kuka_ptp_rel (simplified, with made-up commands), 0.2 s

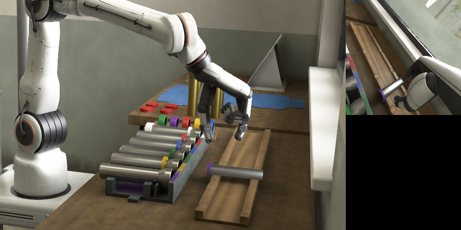R joints 19 -2 104 17 65 -82, 584 -57 126, 4 1 -100, 86 51 3, 35, tips 22 28 177, 21 106 178, 9 62 105, -14 57 94, -31 55 84. Torso joints 342. Camera 750 -1450 495, -20 95 -23, 97 22 5

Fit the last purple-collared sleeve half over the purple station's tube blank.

PTP_REL {A1 0.65, A2 3.37, A3 -3.49, A4 0.12, A5 6.27, A6 -9.47}
